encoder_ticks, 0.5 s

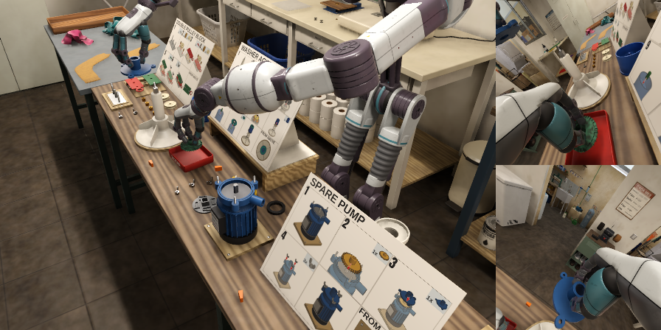R joints 112 62 -103 97 -113 53 -136, 785 -379 358, 7 0 -100, 100 0 7, 23, tips 22 37 153, 34 80 155, 8 80 154. L joints 90 11 -106 77 85 -29 -3, 692 -232 90, 2 -6 -100, -34 94 -6, 11, tips 21 -39 153, 33 -69 155, 8 -72 154. Torso joints 551. Base. Camera 1249 901 879, -47 -66 -59, -81 59 -2
3317,2757,876,3156,762,2655,504,23,22,37,153,34,80,155,8,80,154,3069,2174,840,2923,3011,1716,2019,11,21,-39,153,33,-69,155,8,-72,154,551,0,0,2048

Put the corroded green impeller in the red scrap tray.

3318,2758,877,3158,763,2657,505,8,23,64,144,31,63,149,8,68,150,3060,2169,834,2914,3003,1727,2021,0,23,-57,148,32,-62,152,8,-64,150,551,0,0,2048
